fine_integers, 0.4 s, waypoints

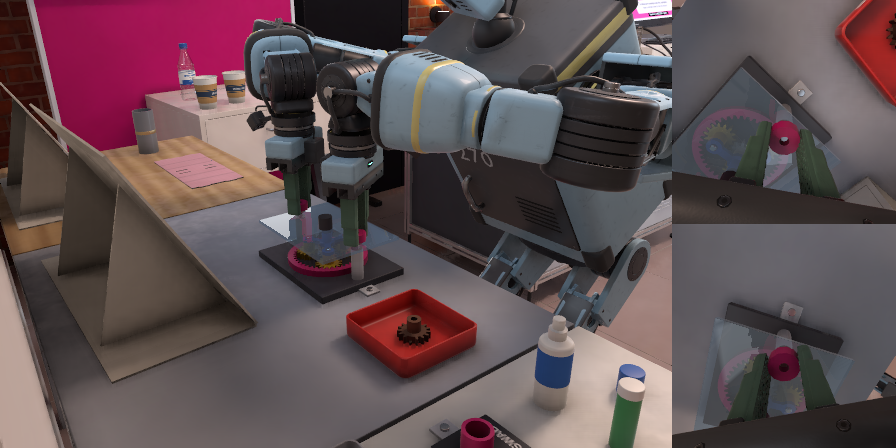R 496 -72 82, 0 0 -100, -84 -54 0, 27. L 493 91 84, 0 0 -100, 84 55 0, 25. Base. Camera 912 724 413, -48 -79 -38, -84 54 -4
49626,-7167,8238,27594,-14985,11,2657,49314,9147,8429,14941,27616,-14,2493,0,0,0

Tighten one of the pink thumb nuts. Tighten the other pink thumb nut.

49523,-7097,8240,29044,-12067,-46,3927,49212,9245,8429,12024,29006,-14,3850,-8,-1,0
